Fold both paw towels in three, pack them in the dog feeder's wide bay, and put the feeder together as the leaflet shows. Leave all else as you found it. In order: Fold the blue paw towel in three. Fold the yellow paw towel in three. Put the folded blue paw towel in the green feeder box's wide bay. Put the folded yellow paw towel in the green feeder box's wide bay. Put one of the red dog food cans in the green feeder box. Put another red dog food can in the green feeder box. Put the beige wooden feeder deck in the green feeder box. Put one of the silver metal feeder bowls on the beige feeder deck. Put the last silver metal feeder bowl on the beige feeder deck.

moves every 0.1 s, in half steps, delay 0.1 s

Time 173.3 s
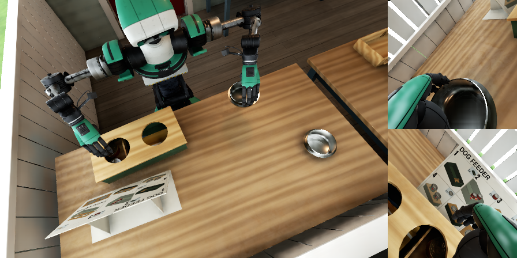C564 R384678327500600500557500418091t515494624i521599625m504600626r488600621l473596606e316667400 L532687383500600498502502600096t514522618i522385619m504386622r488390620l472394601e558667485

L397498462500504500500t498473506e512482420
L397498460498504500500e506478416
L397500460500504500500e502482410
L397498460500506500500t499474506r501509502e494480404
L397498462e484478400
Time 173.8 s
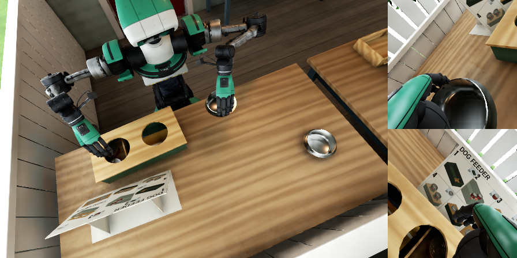C564 R384678327500600500557500418091t515494624i521599625m504600626r488600621l473596606e316667400 L504687373500600499506501600096t514522618i522385619m504386622r488390620l472394601e559662461

L397496462498504500500e476478399
L397498462498504500500e468476401
L397498460498506502500e458476403
L397498460e450480405
L397498462500504500500e442482407
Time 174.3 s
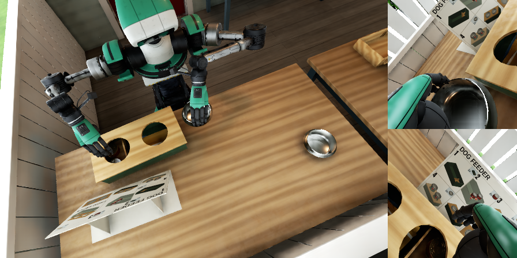C564 R384678327500600500557500418091t515494624i521599625m504600626r488600621l473596606e316666400 L476687362500600498510502599096t516522618i522385619m504386622r488391620l472394601e549656434

L397500462500506500500e436480415
L399500460e430484420
L403496462498504500500t497475506i498519506e428484430
L419498468498504500500e435486447
L439496477
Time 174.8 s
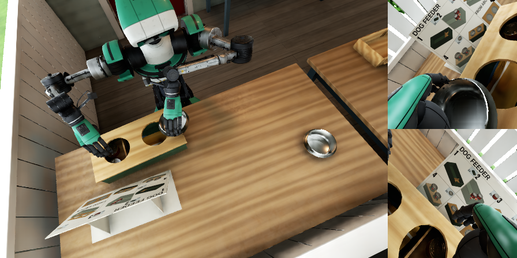C564 R384678327500600500557500418091t515494624i521599625m504600626r488600621l473596606e316667400 L450688352500600499514501599096t516522618i522385619m504386622r488391620l472394601e531651414

L466496487498502502500
hold
hold
Lt496476506
hold
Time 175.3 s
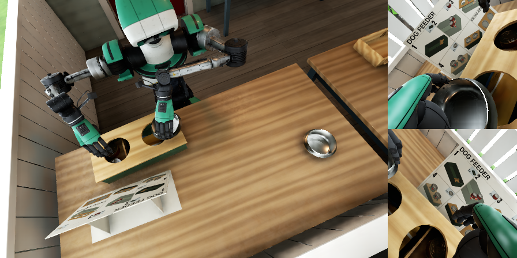C564 R384678327500600500557500418091t515494624i521599625m504600626r488600621l473596606e316666400 L446687350500600498515502599096t516522618i522385619m504386622r488391620l472394601e527651411

hold
L478500497
L454502495
L432504490
L422506488
L436522491i498518505r501508503e445496475
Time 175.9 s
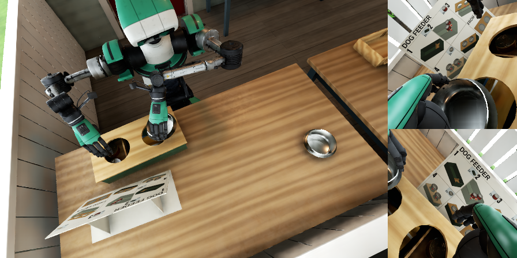C564 R384678327500600500557500418091t515494624i521599625m504600626r488600621l473596606e316666400 L435688348500600499515501599096t515522618i522385619m504387622r488391620l472394601e517650405

L462540495498500500500
L484542500
L496534502t496476505i498517505r501510503
L500528502
L500526502r501508502
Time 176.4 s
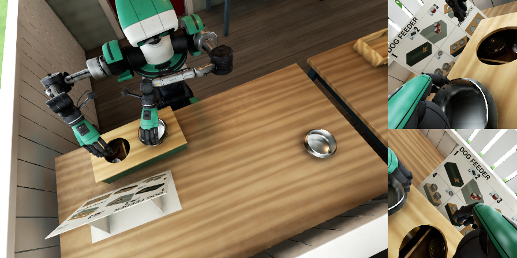C564 R384678327500600500557500418091t515494624i521599625m504600626r488600621l473596606e316667400 L428697347500600498515502599096t515522618i521385619m504387622r488391621l472394601e513653403

L500526500
L502524500
L502514500
hold
Li498519506m502516503r501510503
